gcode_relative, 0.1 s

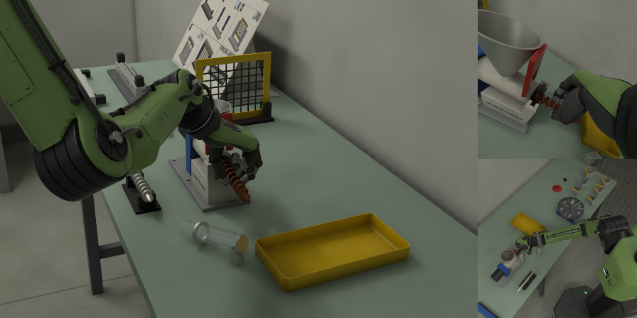R 437 -405 83, 10 1 -100, 67 -74 6, 15, tips 15 31 124, 24 61 125, 6 61 125, -10 41 58. Camera -498 -746 615, 84 30 -45, 34 -94 1

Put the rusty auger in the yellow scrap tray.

G91 G1 X-4.6 Y-3.9 Z1.5 A-1.1 B1.0 C0.1 S0.5
M100 (ring) 0.0 0.8 -1.6
